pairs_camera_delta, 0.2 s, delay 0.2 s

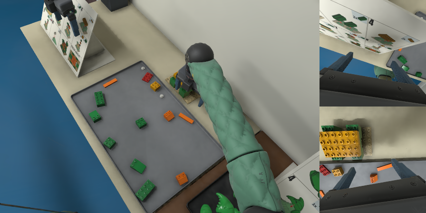R 115 -45 902, -5 53 85, 74 59 -33, 104. L -353 -312 882, -5 53 84, 70 62 -35, 110. Camera 1594, 5 -53 -84

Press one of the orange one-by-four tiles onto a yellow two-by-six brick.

R: position x=-8 y=+69 z=-12 rotation rx=+0.2 ry=-4.1 rz=-5.8 | L: position x=-1 y=+0 z=+0 rotation rx=+0.0 ry=+0.0 rz=+0.0
